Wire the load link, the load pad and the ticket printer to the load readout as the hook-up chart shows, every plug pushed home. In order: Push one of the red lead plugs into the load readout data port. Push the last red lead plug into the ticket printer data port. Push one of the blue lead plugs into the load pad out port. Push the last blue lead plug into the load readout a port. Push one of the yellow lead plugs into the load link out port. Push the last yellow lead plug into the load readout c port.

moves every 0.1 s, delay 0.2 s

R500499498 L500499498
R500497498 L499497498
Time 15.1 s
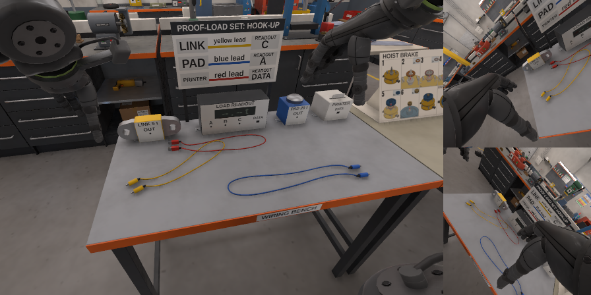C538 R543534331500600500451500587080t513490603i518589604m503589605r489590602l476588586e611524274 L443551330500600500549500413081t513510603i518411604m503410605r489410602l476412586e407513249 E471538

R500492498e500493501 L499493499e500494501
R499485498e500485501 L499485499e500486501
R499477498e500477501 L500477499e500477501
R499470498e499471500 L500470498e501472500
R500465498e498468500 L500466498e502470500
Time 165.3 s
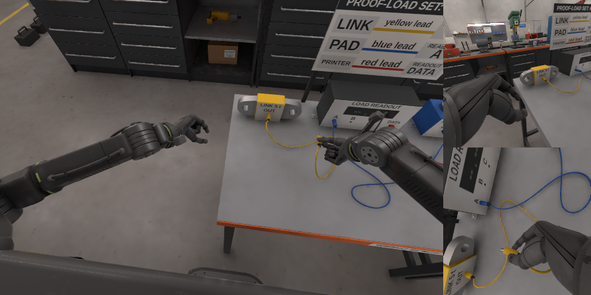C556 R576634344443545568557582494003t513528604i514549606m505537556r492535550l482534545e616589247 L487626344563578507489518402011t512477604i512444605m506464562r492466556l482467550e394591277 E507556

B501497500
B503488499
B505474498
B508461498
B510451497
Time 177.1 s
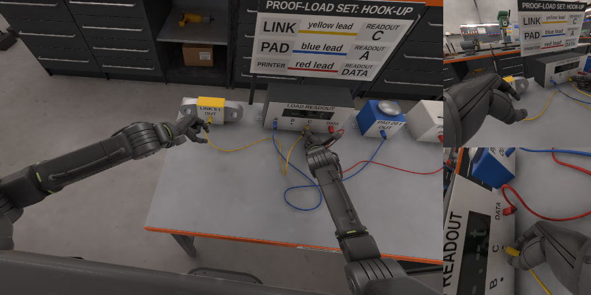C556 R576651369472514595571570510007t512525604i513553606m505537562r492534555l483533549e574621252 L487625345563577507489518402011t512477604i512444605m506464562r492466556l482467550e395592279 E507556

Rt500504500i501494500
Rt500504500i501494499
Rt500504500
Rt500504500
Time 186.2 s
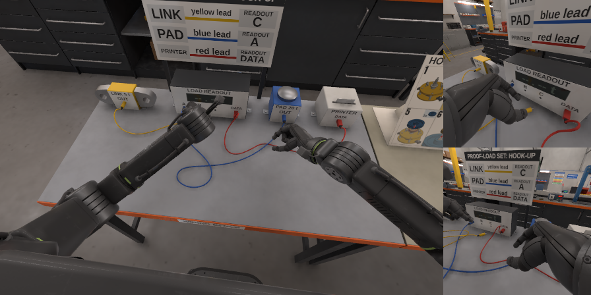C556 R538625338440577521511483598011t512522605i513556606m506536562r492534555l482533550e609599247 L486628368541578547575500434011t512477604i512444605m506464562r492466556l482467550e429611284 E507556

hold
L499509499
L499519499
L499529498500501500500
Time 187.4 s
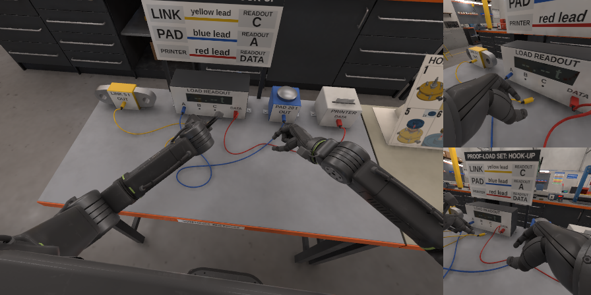C556 R538625338440577521511483598011t512522605i513556606m506536562r492534555l482533550e609599247 L486642367542578546574500433011t512477604i512444605m506464562r492466556l482467550e429614280 E507556

hold
L500499499
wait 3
L496507507
L494514516e504495509
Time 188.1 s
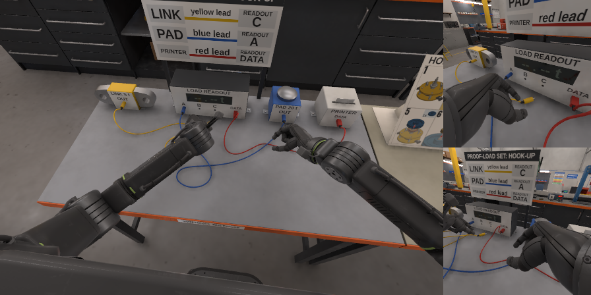C556 R538625338440577521511483598011t512522605i513556606m506536562r492534555l482533550e609599247 L486642368542578546574500433011t512477604i512444605m506464562r492466556l482467550e430614280 E507556

L495523524e509494512
L497527527499500500500
L499528525
L500524521
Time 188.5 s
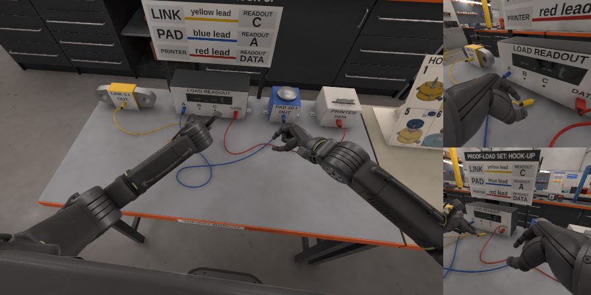C556 R538625338440577521511483598011t512522605i513556606m506536562r492534555l482533550e609599247 L485646372542578546574500433011t512477604i512444605m506464562r492466556l482467550e431613282 E507556

L501519514
L500513509
L499507505
hold
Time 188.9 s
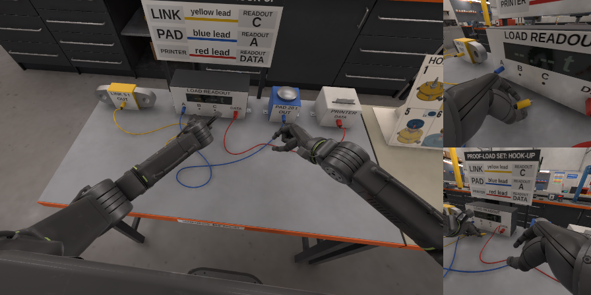C556 R538626338440577521511483598011t512522605i513556606m506536562r492534555l482533550e609599247 L484655379542579545574500432011t512477604i512444605m506464562r492466556l482467550e436612285 E507556

hold
hold
hold
Lt500495500i500504500
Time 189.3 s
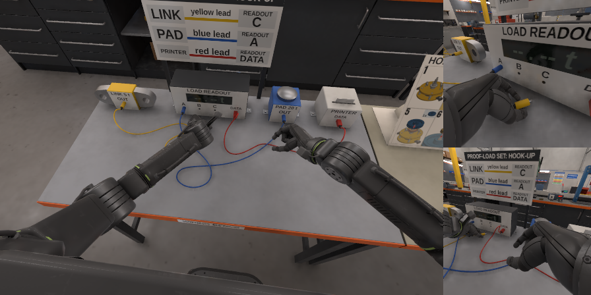C556 R538626338440577521511483598011t512522605i513556606m506536562r492534555l482533550e609599247 L484656381542579545574500433011t512477604i512444605m506464562r492466556l482467550e437612286 E507556

L500500499
Li500504500
Lt500496500i500504500
Lt500496500i501505500
Lt500499500i500501500
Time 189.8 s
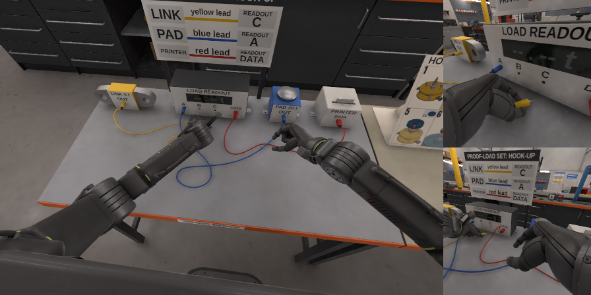C556 R538625338440577521511483598011t512522605i513556606m506536562r492534555l482533550e609599247 L485657381542579545574500433005t513473604i513447605m506464562r492466556l482467550e438612286 E507556

Lt500494498i501506498r500500499
Lt501489497i502511497m500500498r500500497l500500498
Li502511497m500500497l501500498
Lt500493498i501507498
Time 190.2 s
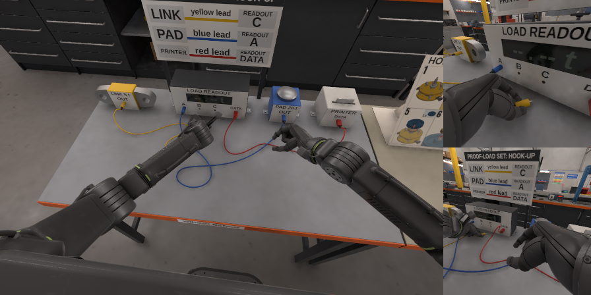C556 R538625338440577521511483598011t512522605i513556606m506536562r492534555l482533550e609599247 L485657381542579545574500433004t513472605i513449606m506464562r492466555l482467550e438612286 E507556

Lt500494498i500506498m500500497r500500498l501500498
Lr500500498
Lm500500498
L499499499r500499499l500499499
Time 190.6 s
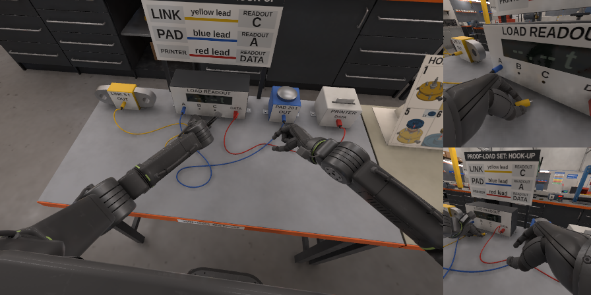C556 R538625338440577521511483598011t512522605i513556606m506536562r492534555l482533550e609599247 L485657381542579545574500433003t513471605i513449606m506464559r492466552l483467547e438612286 E507556

hold
hold
L498497498
L498493495500499499500
L498488492499497497500
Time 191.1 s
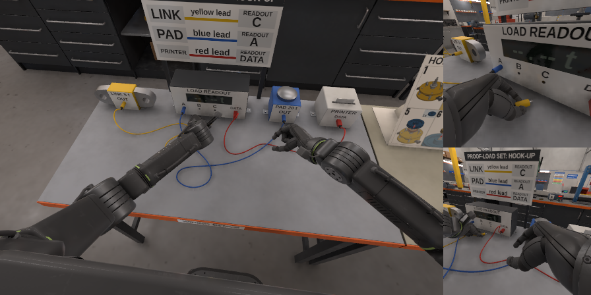C556 R538625338440577521511483598011t512522605i513556606m506536562r492534555l482533550e609599247 L484656381542579545574500433003t513472605i513449606m506463557r492465551l482466546e438612286 E507556

L497483488497495494500
L497479484494493490500
L497477479492491487500i501507498
L497478477490489484500t500492498i501508498m500500499r499500499e491504492
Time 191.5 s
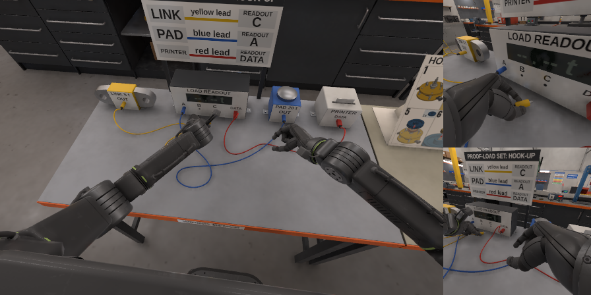C556 R538625338440577521511483598011t512522605i513556606m506536562r492534555l482533550e609599247 L484653378543578545576496435003t513472604i513449606m506463557r492465551l482466546e436612284 E507556

L498481476490487483500t501491497i502509497l500500499e493504492
L499484478490487482500t501490497i502510497m500500498r500499498
L500487479490487481500t502489497i502511497m500500498l500500498
L501490482490487481500t502488496i502512496m500500498r500499498
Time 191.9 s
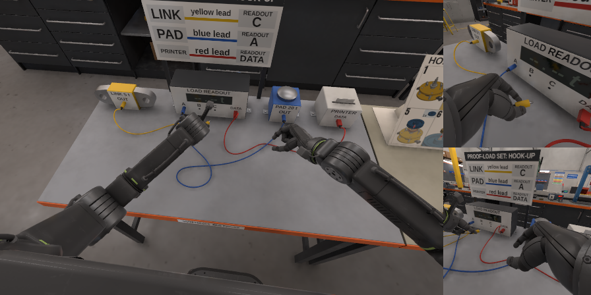C556 R538625338440577521511483598011t512522605i513556606m506536562r492534555l482533550e609599247 L483646371551574543581476446003t512471604i513450606m506463556r491465550l482466545e433614281 E507556

L502494485490487481500i501512496m500499498
L504497490491487481500l500499499
L505500495491487481500t501491498i500508497
L505502500492487480500t501494499i501505498m500500501
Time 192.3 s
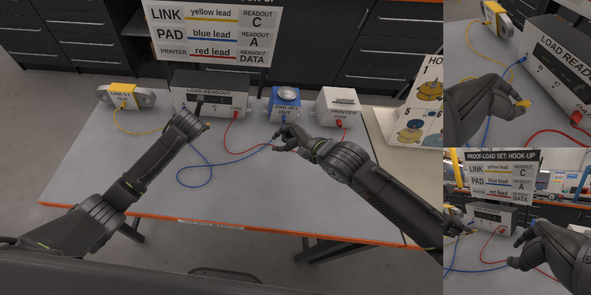C556 R538625338440577521511483598011t512522605i513556606m506536562r492534555l482533550e609599247 L484643366559567544580454462003t512471604i513450606m506463554r492464548l482466544e433616278 E507556

L506505505492487480500m500500502r500500501l500501501
L507508512493487480500t502493498i501506498r500501502l501501502e513499506
L508511518493487481500t502492498i501508498e510494513
L508511525494488482500t502491497i501509497e506489521
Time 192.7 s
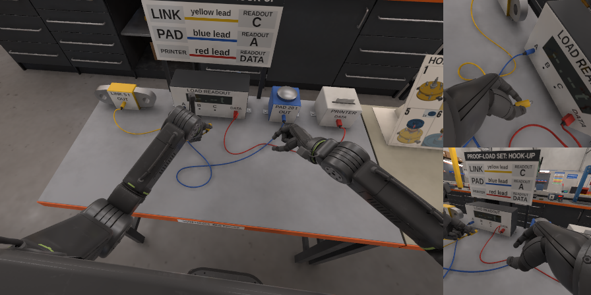C556 R538625338440577521511483598011t512522605i513556606m506536562r492534555l482533550e609599247 L486643366567558547572434478003t512472605i513449605m506462555r492464548l482466544e437618276 E507556

L508511531495490485500t501490497i501510497m500500499r500499499l500499499e505484527
L506510531497493489500t501489496i502511496e508484527
L503507526t501488496i502512496m500500498r500499498e509485522
L502504518l500500499e509489515
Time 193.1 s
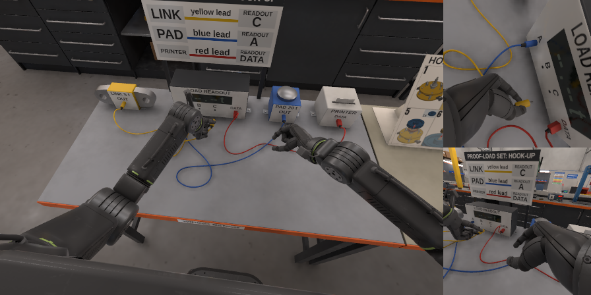C556 R538625338440577521511483598011t512522605i513556606m506536562r492534555l482533550e609599247 L489647375571548552560420492003t513471605i513450606m506462555r492465549l482465544e439615281 E507556

L500502510e506493509
L500501503500499500500e503497505
L499500501t501491497i501509497e502499503
Lt501494498i501506498m500500501l500500501
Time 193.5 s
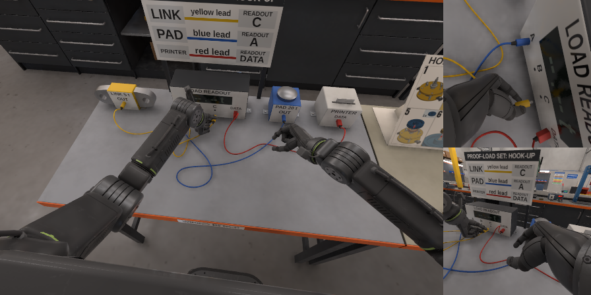C556 R538626338440577521511483598011t512522605i513556606m506536562r492534555l482533550e609599247 L490649381571545554557418494003t512471605i513450605m506462553r492464548l482465543e442611287 E507556

Lm500500502r500501501
L499499499r500501502l501501502
Lm500501502
hold
hold
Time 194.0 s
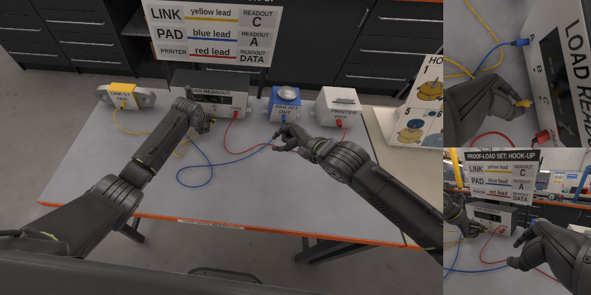C556 R538625338440577521511483598011t512522605i513556606m506536562r492534555l482533550e609599247 L490649381571546554557418494003t512471604i513449605m506463555r492465549l482466544e442611287 E507556

hold
hold
hold
hold
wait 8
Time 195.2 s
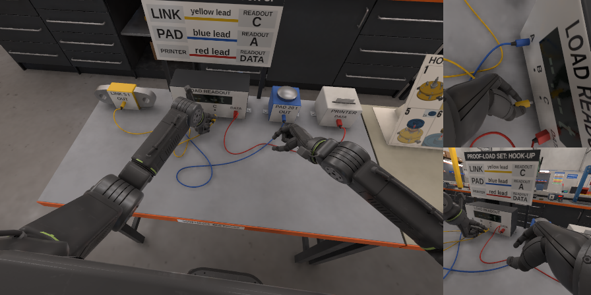C556 R538625338440577521511483598011t512522605i513556606m506536562r492534555l482533550e609599247 L490649381571546554557418494003t512471604i513449605m506464556r492465550l482466545e442611287 E507556

hold
hold
hold
hold
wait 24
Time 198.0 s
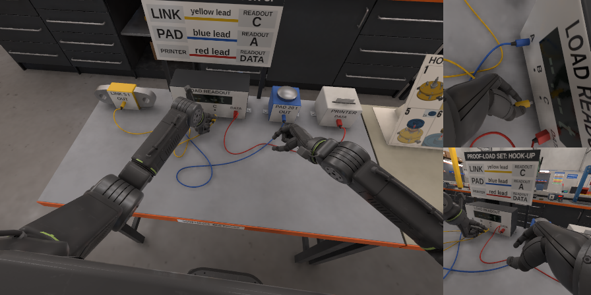C556 R538625338440577521511483598011t512522605i513556606m506536562r492534555l482533550e609599247 L490649381571546554557418494003t512471604i513449605m506464556r492465550l482466545e442611287 E507556

hold
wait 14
L499498503497496500500
L499497508495492500500t501493498i501507498
L499497510
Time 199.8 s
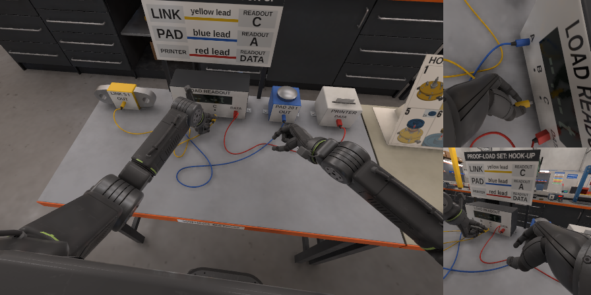C556 R538625338440577521511483598011t512522605i513556606m506536562r492534555l482533550e609599247 L490649381571546554557418494003t512471604i513449605m506464556r492465550l482466545e442611287 E507556

L499499510497495501500
L500499508
L500499507
L500498505
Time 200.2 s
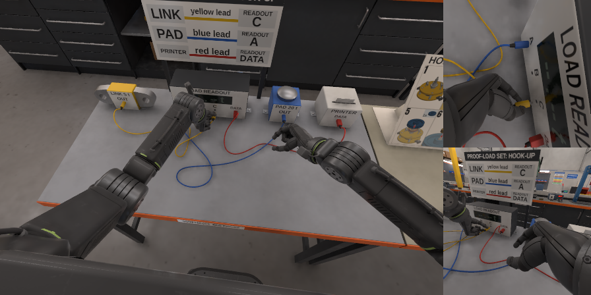C556 R538625338440577521511483598011t512522605i513556606m506536562r492534555l482533550e609599247 L490648384567548557557418502002t512471604i513449605m506464556r492465550l482466545e445609290 E507556

hold
L500499501
hold
hold
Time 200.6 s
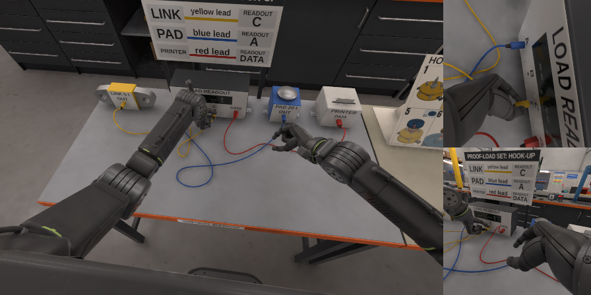C556 R538625338440577521511483598011t512522605i513556606m506536562r492534555l482533550e609599247 L490648386566549557558418502002t512471604i513449605m506464556r492465550l482466545e446607292 E507556

Lt501492498i501509498
Lt502491497i502510497m500499499r500499499l500499499
Lt502489497i502511496m500499498
Lt503488497i502512496r500499498l500499498
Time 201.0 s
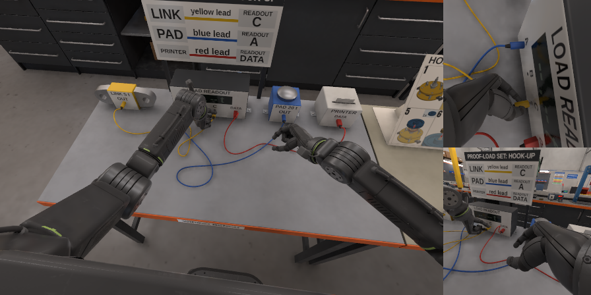C556 R538625338440577521511483598011t512522605i513556606m506536562r492534555l482533550e609599247 L490648387566549557558419502002t511471604i513449606m506464556r492465550l482466545e447607293 E507556

L500499500t503486496i502514495m500500498
L500498501t503486495
L500498502i502515494
L500498503
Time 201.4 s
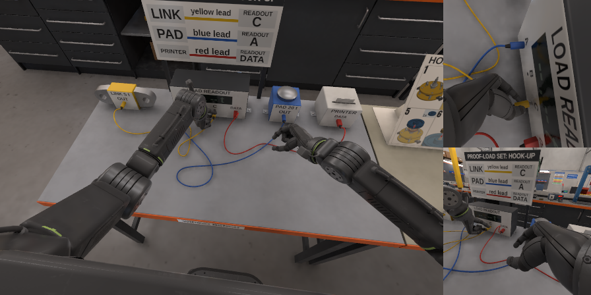C556 R538625338440577521511483598011t512522605i513556606m506536562r492534555l482533550e609599247 L490648387566549557558419503002t511470604i513450606m506463554r492464548l482465543e447607293 E507556

L501499503
hold
hold
L501499501
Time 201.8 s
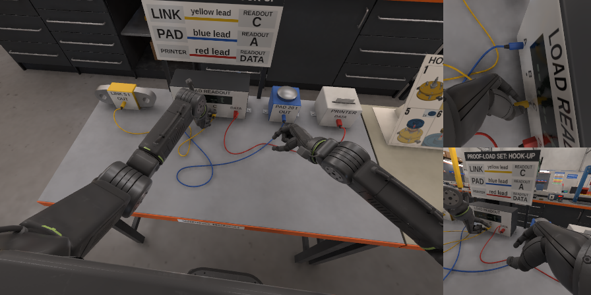C556 R538625338440577521511483598011t512522605i513556606m506536562r492534555l482533550e609599248 L490648388566549557558419503001t511470604i513450605m506463553r492464548l482465543e447606293 E507556

hold
hold
L500499499t502493498i501507498
L500499498t500501500i500501500
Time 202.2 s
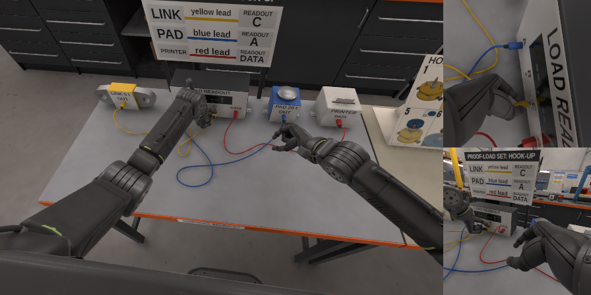C556 R538625338440577521511483598011t512522605i513556606m506536562r492534555l482533550e609599248 L490648388566549557558419503001t511470604i513450605m506463553r492464548l482465543e447606294 E507556

L500500497502502499500i500499500
L501501497503504499500t500502500i500499500
L501501497504506499500t500502500i500498500
L501501497504506499500t500503500i500498500
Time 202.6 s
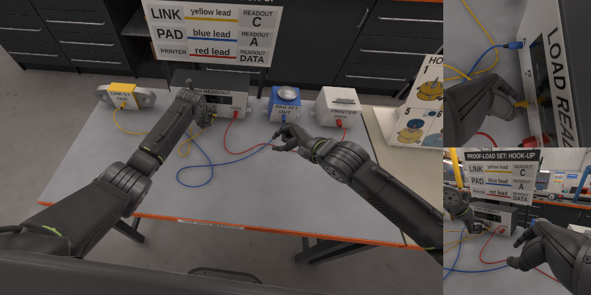C556 R538625338440577521511483598011t512522605i513556606m506536562r492534555l482533550e609599247 L490648387567548557558418501004t510471604i513448606m506463553r492464548l482465543e447607293 E507556

L500501498503505500500t500503500i499496499
L499500499502503500500
L499500499t501502500i500499500m500501502r500501502l500501502
Lm500501506r500501504l500501503
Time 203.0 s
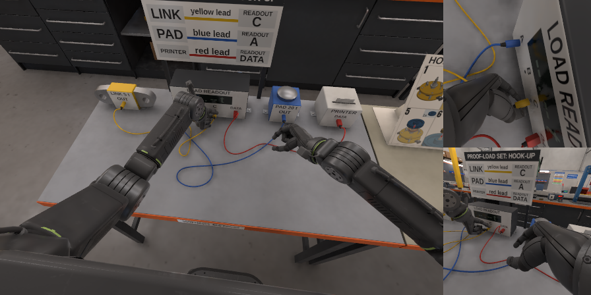C556 R538625338440577521511483598011t512522605i513556606m506536562r492534555l482533550e609599247 L491649387570546554557418495008t510474604i512445605m506463553r492464548l482465543e445608292 E507556

Lt502501500r500501503l501502503
Lr500502503l500501504
Lt501501500m499500502r500502503
Lm499500502l500500503
